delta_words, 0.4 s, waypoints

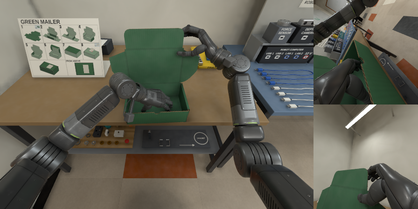R 89 228 539, -91 27 30, -6 -83 55, 52, tips 14 13 125, 21 80 125, 4 80 126, -12 80 122, -28 83 109. L -3 468 410, 1 94 35, -100 3 -4, 96, tips 15 13 123, 21 -107 124, 4 -106 125, -12 -107 122, -27 -101 104. Base. Head 0 37. Camera 1261, 0 73 69, 100 0 0

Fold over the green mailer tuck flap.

R left 10 down 3 near 14 tipaway 17 ccw 4 tipright 5 open 1t501500499i500500500r500500500l500500500 L left 1 down 10 near 1 tipnear 1 close 6t505494502i502501500m500500500r500500500l499497498 B500500500
